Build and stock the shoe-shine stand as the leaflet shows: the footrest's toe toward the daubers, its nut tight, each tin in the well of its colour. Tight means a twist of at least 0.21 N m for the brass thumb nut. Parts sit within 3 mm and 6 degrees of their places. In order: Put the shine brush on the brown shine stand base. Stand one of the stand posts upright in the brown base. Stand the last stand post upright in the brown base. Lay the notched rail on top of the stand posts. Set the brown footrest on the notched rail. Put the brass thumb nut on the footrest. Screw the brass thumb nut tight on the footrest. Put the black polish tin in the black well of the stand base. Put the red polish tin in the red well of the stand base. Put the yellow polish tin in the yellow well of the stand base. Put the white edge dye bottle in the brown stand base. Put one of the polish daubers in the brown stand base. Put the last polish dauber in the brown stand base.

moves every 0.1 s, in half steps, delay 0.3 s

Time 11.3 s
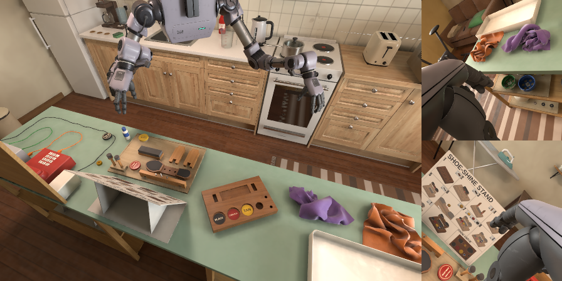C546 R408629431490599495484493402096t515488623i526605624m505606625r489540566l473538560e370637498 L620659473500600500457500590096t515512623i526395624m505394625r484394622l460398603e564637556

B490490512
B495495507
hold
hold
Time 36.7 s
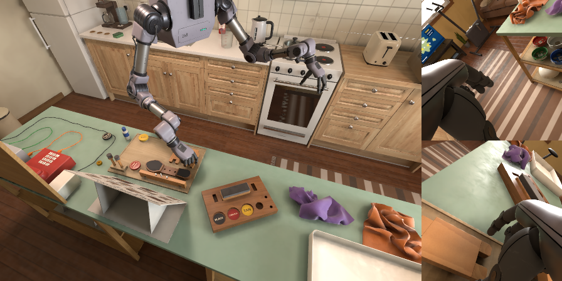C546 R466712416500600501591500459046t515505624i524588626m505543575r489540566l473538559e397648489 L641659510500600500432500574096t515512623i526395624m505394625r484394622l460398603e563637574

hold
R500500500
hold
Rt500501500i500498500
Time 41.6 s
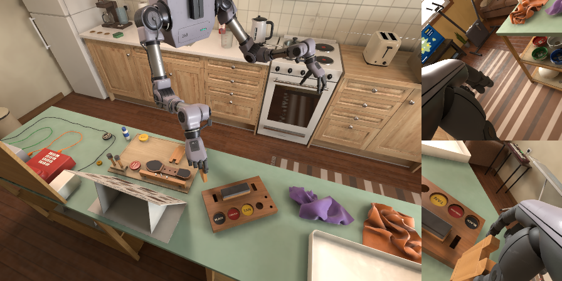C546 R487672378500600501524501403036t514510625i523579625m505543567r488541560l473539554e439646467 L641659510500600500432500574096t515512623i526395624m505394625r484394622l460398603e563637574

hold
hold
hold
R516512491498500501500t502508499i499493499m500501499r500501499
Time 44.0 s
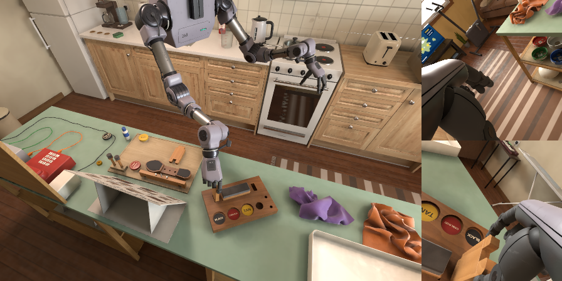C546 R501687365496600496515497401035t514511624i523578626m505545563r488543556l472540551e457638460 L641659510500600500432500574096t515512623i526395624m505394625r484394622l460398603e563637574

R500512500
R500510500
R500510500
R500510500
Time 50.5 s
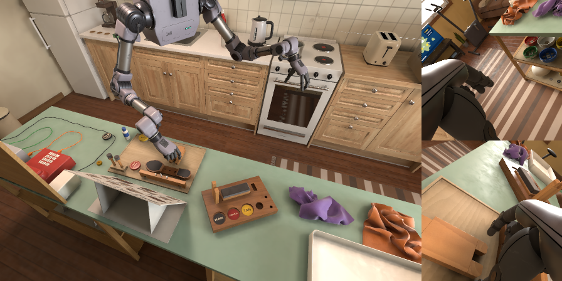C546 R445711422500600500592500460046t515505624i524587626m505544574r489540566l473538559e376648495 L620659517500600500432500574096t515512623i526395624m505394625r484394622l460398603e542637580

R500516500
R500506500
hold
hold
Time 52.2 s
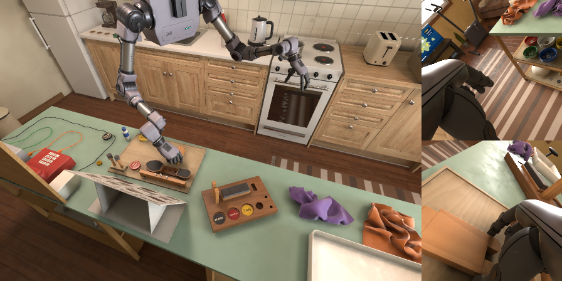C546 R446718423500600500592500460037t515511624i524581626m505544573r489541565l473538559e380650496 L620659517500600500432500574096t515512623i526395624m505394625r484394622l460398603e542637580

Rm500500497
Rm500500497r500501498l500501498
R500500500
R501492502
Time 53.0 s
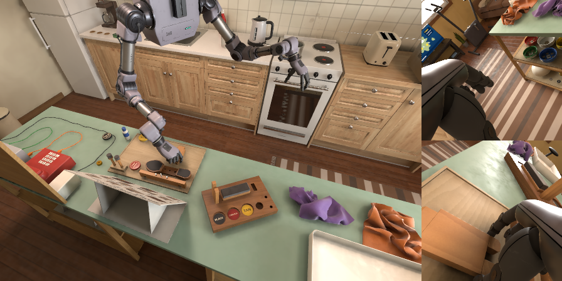C546 R446716423500600500592500460036t515511624i523580626m505544566r488542559l473539554e379649496 L620659517500600500432500574096t515512623i526395624m505394625r484394622l460398603e542637580

R509444533
R513442545
R517440557
R518432556500502500500
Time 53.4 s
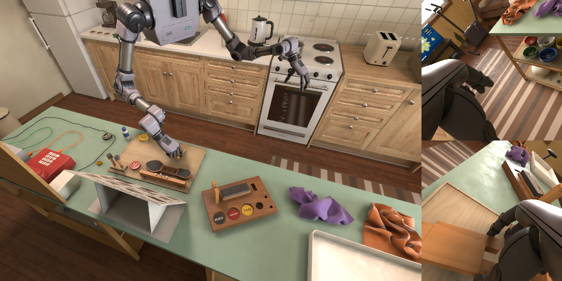C546 R447707426500600500592500460036t515511624i523580626m505544566r488542559l473539554e376649498 L620659517500600500432500574096t515512623i526395624m505394625r484394622l460398603e542637580

R517418540500506500500
R511416502502518499500
R503428453503534500500
R498442415501548502500
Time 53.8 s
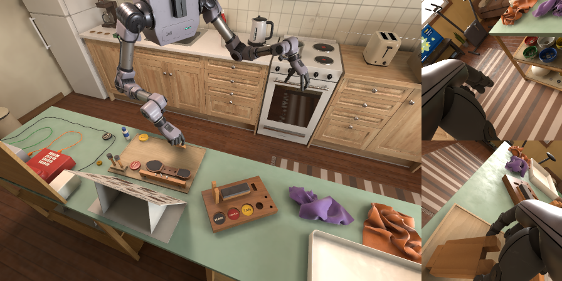C546 R450695437500600499591500459036t515511624i523580626m505544566r488542559l473539554e376649507 L620659517500600500432500574096t515512623i526395624m505394625r484394622l460398603e542637580

R496448399500554500500
R496454399500552500500
R494456400500552500500
R496454399498554501500
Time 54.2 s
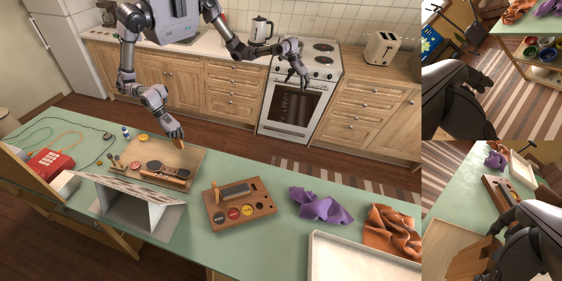C546 R451678427500600500577500436036t515511624i523580626m505544566r488542559l473539554e380650498 L620659517500600500432500574096t515512623i526395624m505394625r484394622l460398603e542637580

R495456405498552501500
R496458409498548501500
R495460412498546501500
R496462416498544501500
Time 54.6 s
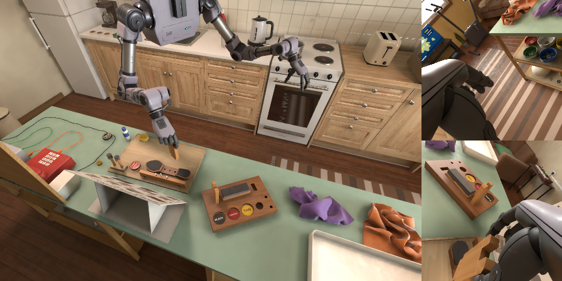C546 R450670409501600501552500415036t515511624i523580626m505544566r488542559l473539554e386649486 L620659517500600500432500574096t515512623i526395624m505394625r484394622l460398603e542637580

R497464421500542503500
R496468426500540503500
R498470430498538501500
R497472435498534501500
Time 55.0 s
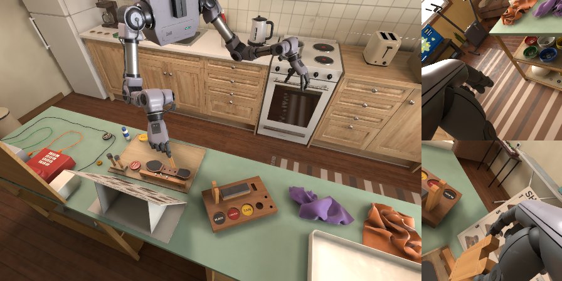C546 R449660389501600500517500401036t515511624i523580626m505544566r488542559l473539554e401645471 L620659517500600500432500574096t515512623i526395624m505394625r484394622l460398603e542637580

R498474440500532500500
R499480454500524500500
hold
R500498497
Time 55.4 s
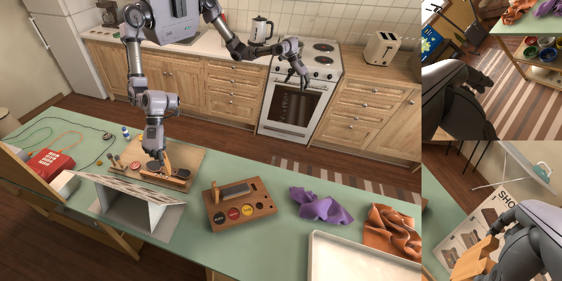C546 R449654375501600500491500400036t515511624i523580626m505544566r488542559l473539554e412640461 L620659517500600500432500574096t515512623i526395624m505394625r484394622l460398603e542637580

hold
R502500499498500501500
hold
R500500500
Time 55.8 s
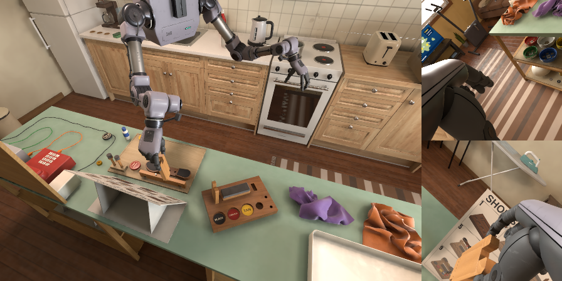C546 R449652371501600500483500401036t515511624i523580626m505544566r488542559l473539554e414638459 L620659517500600500432500574096t515512623i526395624m505394625r484394622l460398603e542637580

B502502504
B506506516
B512512534
B517519551
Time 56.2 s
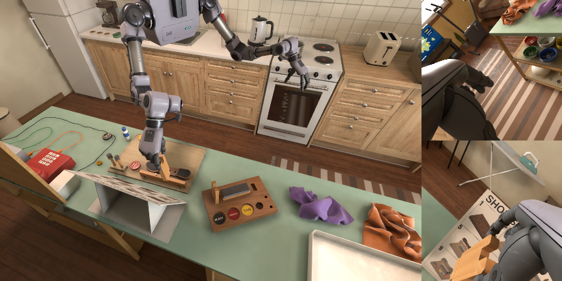C546 R449652370500600500483500401036t515511624i523580626m505544566r488542559l473539554e415638459 L620659517500600500432500573096t515512623i526395624m505394625r484394622l460398603e542637581

B521524562
B523526568
B523525568
B521523564
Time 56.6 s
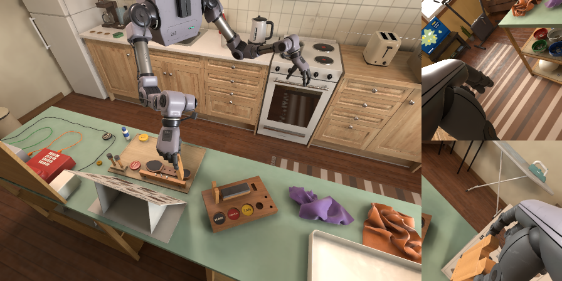C546 R470652372500600500491500400036t514511624i523580626m505544566r488542559l473539554e428638457 L628659532500600500426500568096t515512623i526395624m505394625r484394622l460398603e545637589

B518520554
B513514538
B507507520
hold
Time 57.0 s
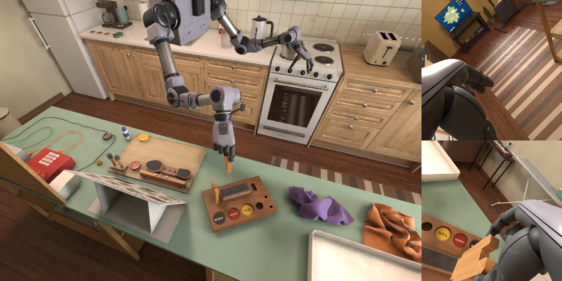C546 R524652383500600500513500401036t515511624i523580626m505544566r488542559l473539554e468638458 L644659574500600500414500550096t515512623i526395624m505394625r484394622l460398603e551637613

hold
hold
hold
hold
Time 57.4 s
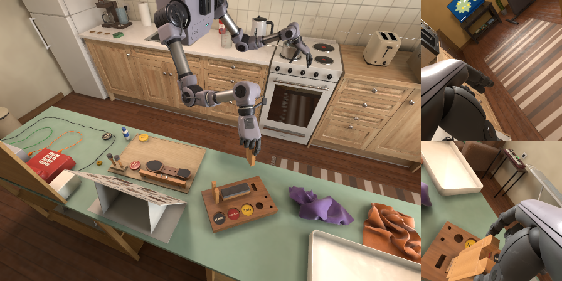C546 R536652387500600500518500402036t514511624i523580626m505544566r488542559l473539554e474638458 L647659584500600500411500546096t515512623i526395624m505394625r484394622l460398603e552637617

R502504499
R508522494500500503500t502511499i499490498
R519542489498500504500t502518498i498483497m500500499r500500499l500501499
R530566483496500505500t502520497i498482496m500500498r500501498l500501498
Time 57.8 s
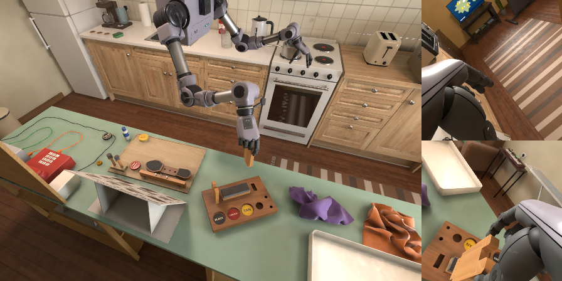C546 R536652387500600500518500402036t514511624i523580626m505544566r488542559l473539554e474638458 L646659584500600500411500546096t515512623i526395624m505394625r484394622l460398603e552637616

R535580480497502507500t502521497i498481497m500501498r500501498
R535584480496502508500t503520497m500501498r500501498
R534580478495500506500l500501499
R529572482496500505500i498480496m500500499
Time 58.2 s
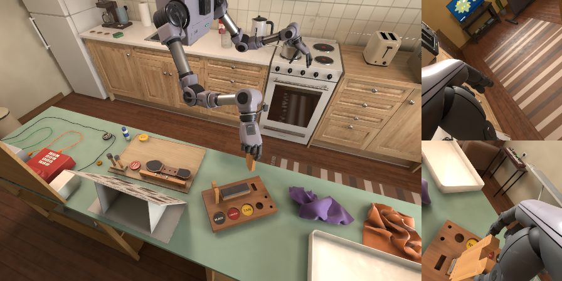C546 R540662385497600499518499402035t514512624i523579625m505544565r488542558l472540552e479638461 L646659584500600500411500546096t515512623i526395624m505394625r484394622l460398603e552637616

R525560484496500505500
R517546490
R509538496
R502522499
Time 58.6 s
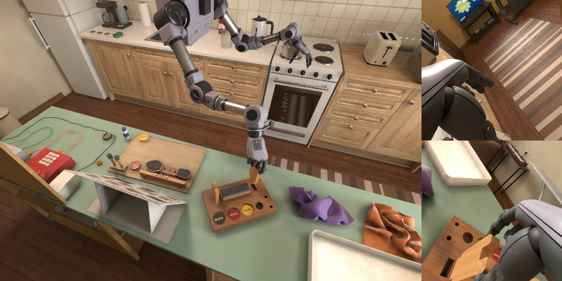C546 R547678381492600497517499402035t514513624i523579626m505545563r488543556l472541551e488634462 L647659584500600500411500546096t515512623i526395624m505394625r484394622l460398603e552637616

R502508499
hold
hold
hold
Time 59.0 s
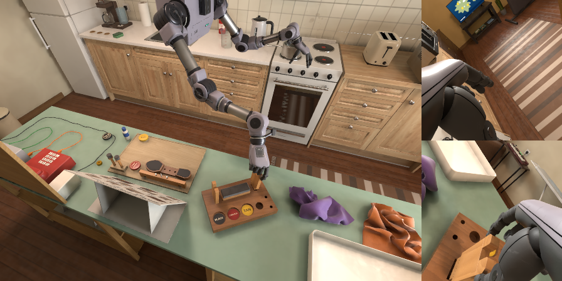C546 R548685379491600496517498402035t514513624i523579626m505545563r488543556l472541551e490633462 L646659584500600500411500546096t515512623i526395624m505394625r484394622l460398603e552637616

hold
R499500498
R496500498
hold
hold
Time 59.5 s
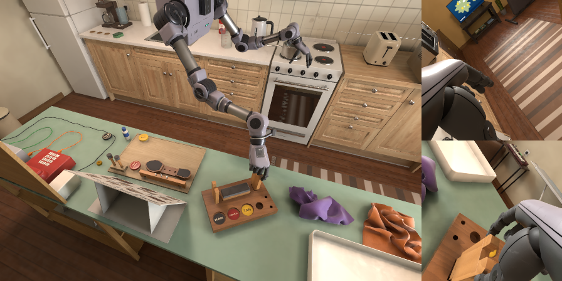C546 R548685379491600496517497402035t514513624i523579626m505545563r488543556l472541551e490633462 L647659584500600500411500546096t515512623i526395624m505394625r484394622l460398603e552637616

hold
hold
R501500502502502499500
R501500502502502496500
R500504500
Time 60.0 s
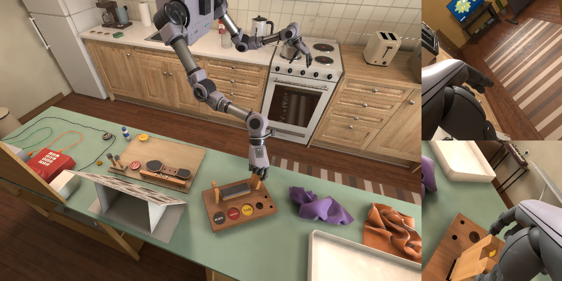C546 R548685379491600496517497402035t514513624i523579626m505545563r488543556l472541551e489633462 L647659584500600500411500546096t515512623i526395624m505394625r484394622l460398603e552637616

R499508498
R500512500
R501512502
R500512500t504520497r500500499
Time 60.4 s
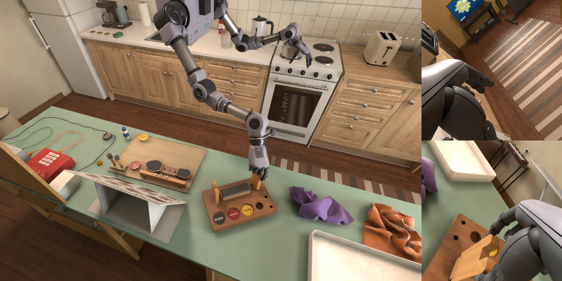C546 R548685379493600497516498401035t514513624i523579626m505545563r488543556l472541551e489634462 L647659584500600500411500546096t515512623i526395624m505394625r484394622l460398603e552637616

R500512500
R500512500
R501510502
R500512500
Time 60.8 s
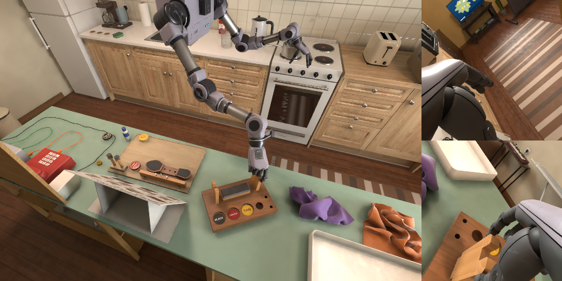C546 R548688379493600497516498401035t515513624i523579626m505545563r488543556l472541551e489633462 L647659584500600500411500546096t515512623i526395624m505394625r484394622l460398603e552637616

R500512500
hold
hold
hold
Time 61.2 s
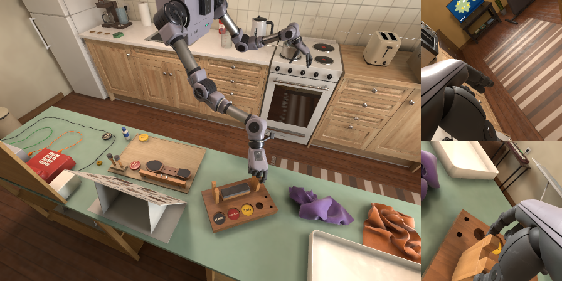C546 R548691379493600497516498401035t515513624i523579626m505545563r488543555l472541551e490633462 L647659584500600500411500546096t515512623i526395624m505394625r484394622l460398603e552637616

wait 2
Rt501510499i499490499
Rt500499500i500499500
Ri500501500
hold
Rt501500500i500501500
Rt500499500
Rt500495500i500504500m500500501r500500501
Rt500494500i501507500m500499505r500498505l500498504
R500500500i500505500m500500506r500497506l500499504
Rt500498500i500502500m500500506r500498507l500499504
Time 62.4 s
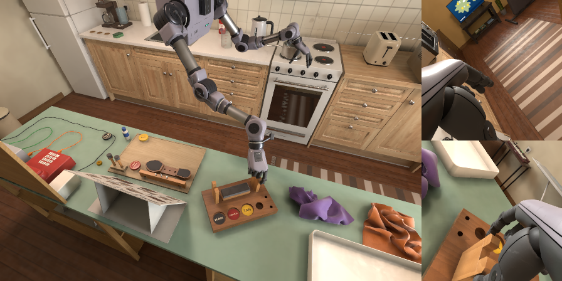C546 R548691379493600497516498401039t515510624i524582626m505545563r488543555l472541551e490633462 L647659584500600500411500546096t515512623i526395624m505394625r484394622l460398603e552637616

R498490501m500500505r500499505l500499504
R497470500500502500500m500499505r500500504l500499504
R481454501499504498500l500499503
R459448505500506497500
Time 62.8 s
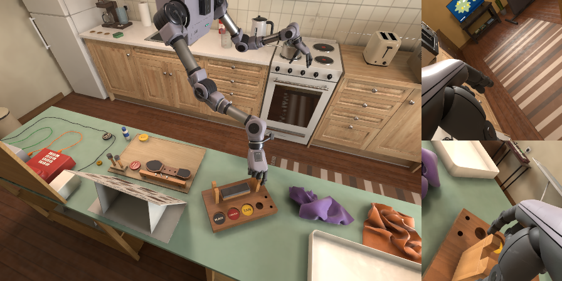C546 R548691379493600497516498401047t515505624i524588626m505545569r489540562l473539555e490633462 L647659584500600500411500546096t515512623i526395624m505394625r484394622l460398603e552637616

R431452513502510496500
R412458522501512494500
R400470533501512494500
R400488543502508496500
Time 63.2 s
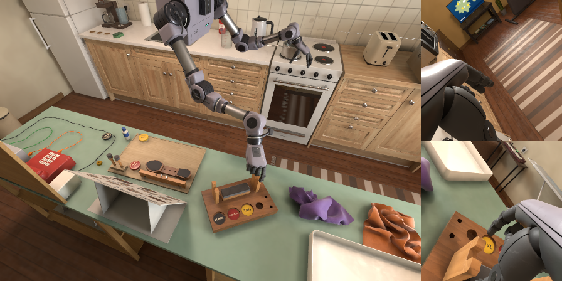C546 R544683380494600496514497401046t515505624i524588626m505543574r489540566l473538559e484636463 L647659584500600500411500546096t515512623i526395624m505394625r484394622l460398603e552637617

R412506546505506496500
R425520547
R442526542503502498500
R451530541503500498500
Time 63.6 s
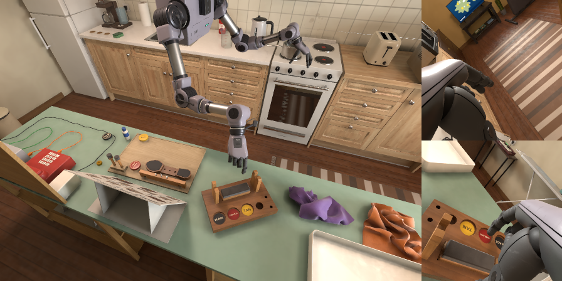C546 R523677387498600497506497400046t515505624i524588626m505543574r489540566l473538559e457645465 L647659584500600500411500546096t515512623i526395624m505394625r484394622l460398603e552637617

R467524529
R483512515
hold
hold
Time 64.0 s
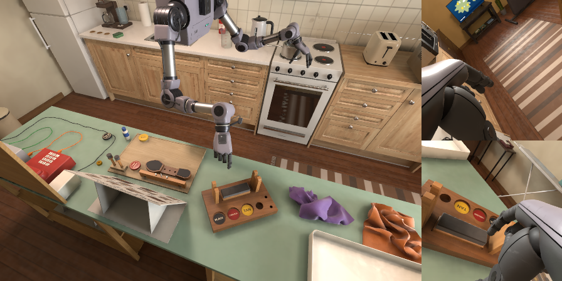C546 R513681395500600499505499400046t515505624i524588626m505543574r489540566l473538559e446647468 L646659584500600500411500546096t515512623i526395624m505394625r484394622l460398603e552637617

hold
Rm500500501
Rt500496501i500505501m500501512
Rt500490501i501509501m500514535
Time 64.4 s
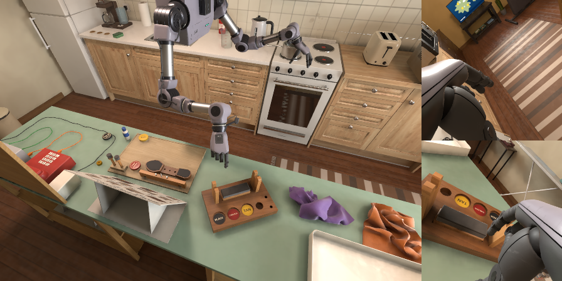C546 R510683397500600500505500400046t515505624i524588626m505543574r489540566l473538559e443648469 L647659584500600500411500546096t515512623i526395624m505394625r484394622l460398603e552637616

Rt500486499i501514499m500537546
Rt500488498i501511498m500557535
Ri501507498m500545515
Rm500527501
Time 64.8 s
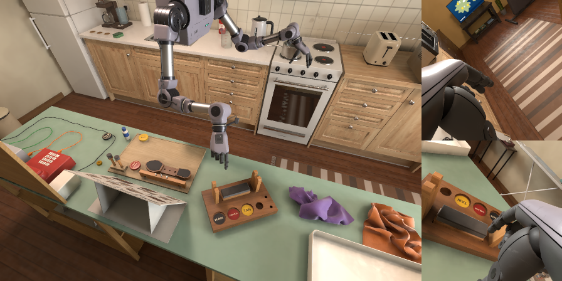C546 R511683397500600500505500400061t515497625i525596627m505550601r489540566l473538559e443648469 L647659584500600500411500546096t515512623i526395624m505394625r484394622l460398603e552637616

hold
hold
hold
B497499495
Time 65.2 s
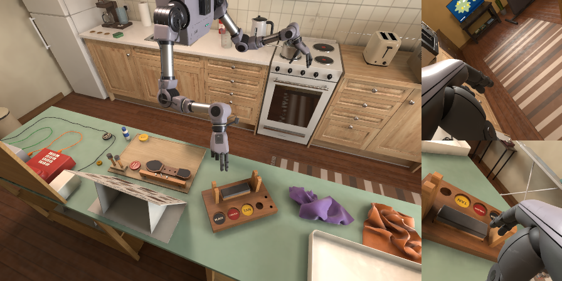C546 R511683397500600500505500400096t515488623i526605624m505604626r489540566l473538559e443648469 L647659584500600500411500546096t515512623i526395624m505394625r484394622l460398603e552637616

B492497482
B484495464
B477494447
B471493436
B469492433
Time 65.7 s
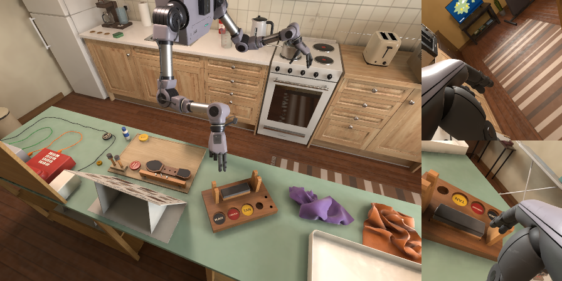C546 R504683396500600500502500400096t515488623i526605624m505606625r489540566l473538559e435648471 L645659579500600500413500549096t515512623i526395624m505394625r484394622l460398603e551637613

B468492431
B472493437
B478494451
B485496466
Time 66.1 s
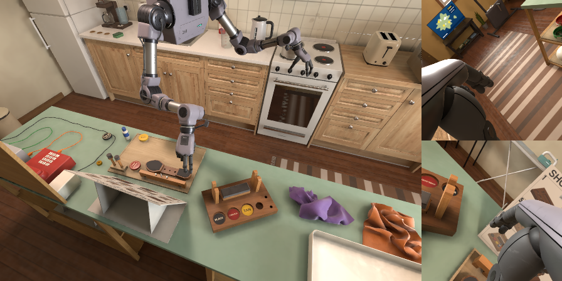C546 R462683395500600500484500401096t515488623i526605624m505606625r489540566l473538559e407647482 L634659549500600500423500564096t515512623i526395624m505394625r484394622l460398603e548637599

B493498484
hold
hold
hold
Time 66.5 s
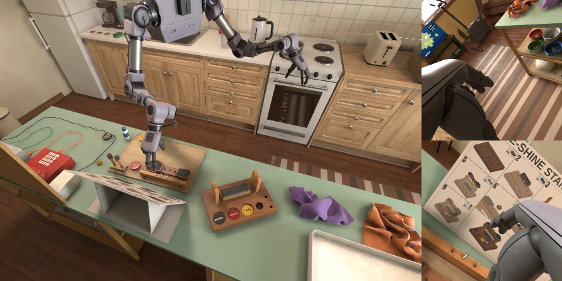C546 R432683399500600500471500404096t515488623i526605624m505606625r489540566l473538559e392647490 L623659529500600500432500573096t515512623i526395624m505394625r484394622l460398603e545637591

hold
hold
hold
hold
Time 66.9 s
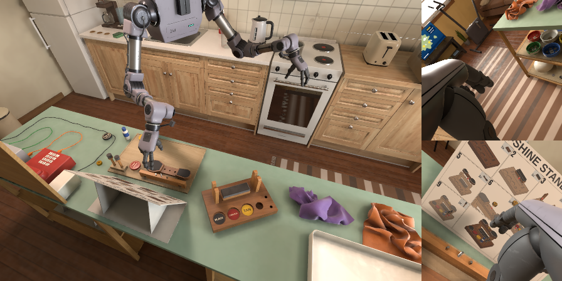C546 R432683399500600500471500404096t515488623i526605624m505606625r489540566l473538559e393648490 L623659529500600500432500573096t515512623i526395624m505394625r484394622l460398603e545637592

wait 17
R498516501t500505501i500499500m500499500
R498530501t500509501i500496501m500495500
R497542502t500512501i499493501m500492500
R497546502t500511500i499494499m500490500
R497544502t500511500i500495498m500490500
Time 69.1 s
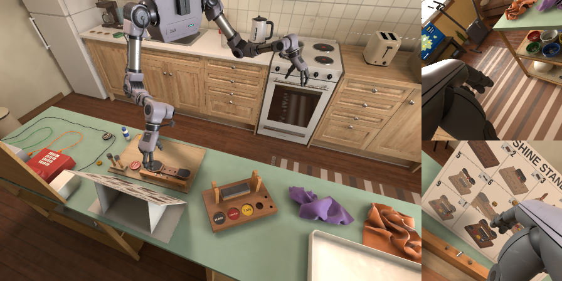C546 R432685399500600500471500404096t515491624i526603625m505606625r489540566l473538559e393648491 L623659529500600500432500573096t515512623i526395624m505394625r484394622l460398603e545637592

R498536501500502500500t500510500i500496498m500490500
R498522501t500511500i500495499m500490500
Rt500511500i499493500m500489500
Rt500510500i499491500m500489500
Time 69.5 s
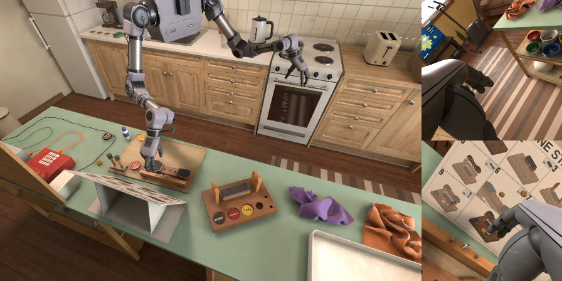C546 R431693400500600500471500404075t515504624i525593626m505595625r489540566l473538559e394649493 L623659529500600500432500573096t515512623i526395624m505394625r484394622l460398603e545637592

R500500500t500503500i499490500m500489500
Rt500502500i499489500m500495500
Rt500502500i500495500m500496500
R502500499i500495500
